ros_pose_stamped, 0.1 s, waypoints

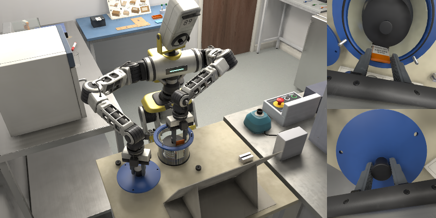R 503 -332 85, 0 0 -100, 53 85 0, 35. L 433 -116 140, 7 -5 -100, -6 100 -6, 41. Base. Camera 1375 -502 1061, -76 26 -59, 34 94 -3
right_pose: {position: {x: 0.5034, y: -0.3320, z: 0.0854}, orientation: {x: -0.274, y: -0.962, z: 0.000, w: 0.000}}
right_gripper: {position: 0.0348}
left_pose: {position: {x: 0.4328, y: -0.1158, z: 0.1401}, orientation: {x: -0.032, y: 0.998, z: -0.029, w: 0.036}}
left_gripper: {position: 0.0414}
base: {forward: 0.0000, left: 0.0000, turn_left: 0.000}

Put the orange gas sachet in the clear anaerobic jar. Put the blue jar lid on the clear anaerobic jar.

right_pose: {position: {x: 0.5034, y: -0.3324, z: 0.0861}, orientation: {x: -0.270, y: -0.963, z: -0.001, w: 0.001}}
right_gripper: {position: 0.0250}
left_pose: {position: {x: 0.4337, y: -0.1202, z: 0.1211}, orientation: {x: -0.032, y: 0.999, z: 0.000, w: 0.019}}
left_gripper: {position: 0.0393}
